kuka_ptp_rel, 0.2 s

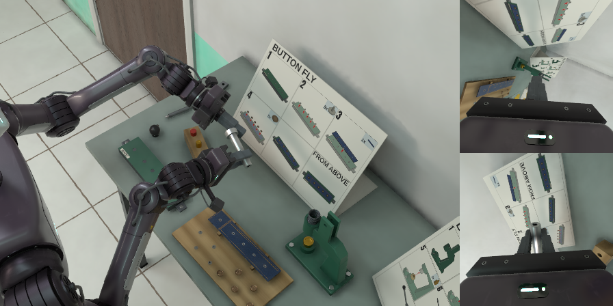R joints 12 -6 -40 106 40 -47 -93, 605 20 200, 92 16 -36, -39 18 -90, 19. L joints 35 27 -12 82 -69 -3 -40, 636 95 200, 43 -83 -35, 39 -18 90, 0. Torso joints 712. Base. Camera 165 -725 1388, 28 52 -80, 88 -47 0

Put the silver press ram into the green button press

R: GRIP(0.0)
L: PTP_REL {A1 -0.28, A2 0.01, A3 0.08, A4 0.34, A5 0.29, A6 -0.02, A7 -0.26}
L: GRIP(40.0)
